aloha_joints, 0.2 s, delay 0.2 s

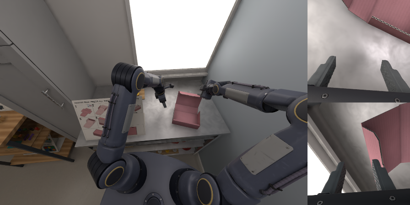R joints 0 28 1 99 -28 15 -64, 615 -196 228, 65 17 -74, -76 20 -62, 44. L joints -26 53 -22 82 19 44 107, 560 44 102, 8 -28 -96, -95 -31 1, 75. Torso joints 573. Base. Head 12 52. Camera 47 15 740, 60 13 -79, 21 -98 0
[-0.449, 0.928, -0.389, 1.437, 0.324, 0.771, 1.865, 0.69, 0.000, 0.482, 0.026, 1.723, -0.485, 0.254, -1.119, 0.40, 0.573, 0.000, 0.000, 0.000, 0.217, 0.901]

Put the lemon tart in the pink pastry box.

[-0.294, 0.987, -0.472, 1.220, 0.364, 0.869, 1.958, 0.69, 0.144, 0.787, 0.252, 1.147, -0.354, 0.729, -1.351, 0.40, 0.573, 0.000, 0.000, 0.000, 0.216, 0.901]
